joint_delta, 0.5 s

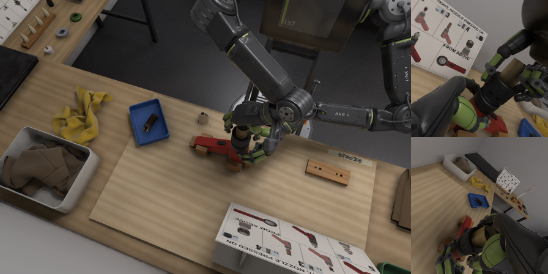R joints 113 2 -117 77 -75 107 -22, 487 -73 204, 0 0 -100, -5 -100 0, 66, tips 15 6 125, 24 88 126, 6 87 125, -10 40 66, -21 39 60. L joints 50 31 -81 112 -13 -47 151, 491 -67 127, 27 -90 -34, -96 -29 0, 53, tips 16 -14 124, 23 -80 125, 7 -82 124, -10 -43 56, -22 -42 51. Torso joints 408. Camera 857 -14 962, -38 -19 -91, -36 93 -4

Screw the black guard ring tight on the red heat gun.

R549660517797218278102499t500500500m500500500r500500499l500500500 L499500500501498498500485t501480497i500510499m499511498r500500500l501500501
